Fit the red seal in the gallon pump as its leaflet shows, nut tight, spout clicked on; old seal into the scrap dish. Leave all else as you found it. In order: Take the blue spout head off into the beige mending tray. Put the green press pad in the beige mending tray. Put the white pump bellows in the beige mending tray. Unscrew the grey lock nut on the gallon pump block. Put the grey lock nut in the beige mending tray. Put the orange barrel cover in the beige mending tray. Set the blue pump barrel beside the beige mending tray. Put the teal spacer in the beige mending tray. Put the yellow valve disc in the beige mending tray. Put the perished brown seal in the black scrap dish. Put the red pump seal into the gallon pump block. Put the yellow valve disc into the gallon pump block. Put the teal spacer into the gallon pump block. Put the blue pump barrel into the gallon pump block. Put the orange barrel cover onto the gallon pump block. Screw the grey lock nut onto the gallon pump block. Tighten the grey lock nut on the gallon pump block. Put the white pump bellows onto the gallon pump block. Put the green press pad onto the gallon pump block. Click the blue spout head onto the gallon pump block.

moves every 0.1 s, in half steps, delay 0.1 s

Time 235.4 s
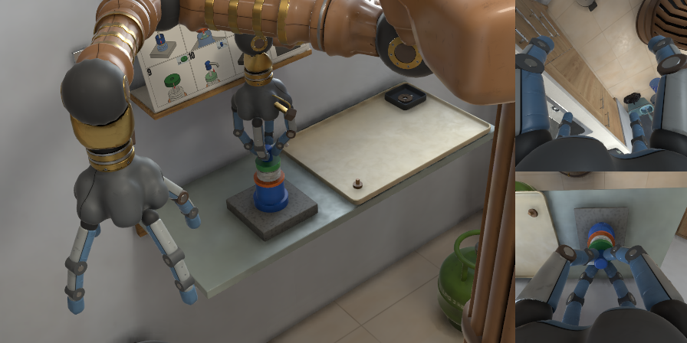C536 R489725578501600500402501519020t500481679i519500678m500520679r480500678e593655593 L444672437500600500568500573196t500610679i610500679m500390679r390500679e452614540

R501498497t500504498i494500497m500494497r506500497
Rt500499500i501500500m500501500r499500500
Rt500499500i501500500m500501500r499500500
Rt500499500i502500500m500502500r499500500
Rt500498499i502500499m500502499r498500499
Rt500494499i505500499m500505499r495500499
Rt500488499i510500500m500510500r488501500
Rt500491500i510500501r491500501
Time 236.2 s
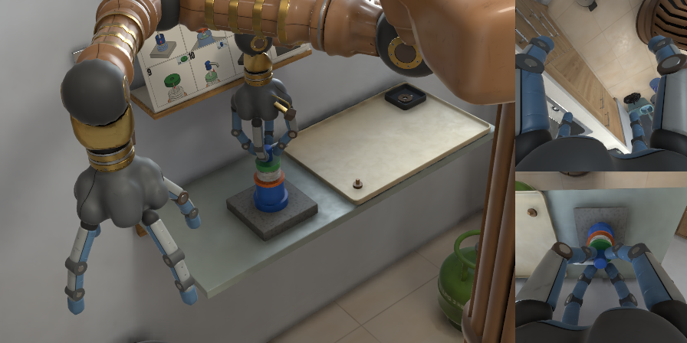C536 R489725578501600500402501519031t500474678i524500678m500524678r475500678e592655593 L444672437500600500568500573196t500610679i610500679m500390679r390500679e452614540

Rm500506501
R504496499
R504484499
R504466499m500501500
R505444496
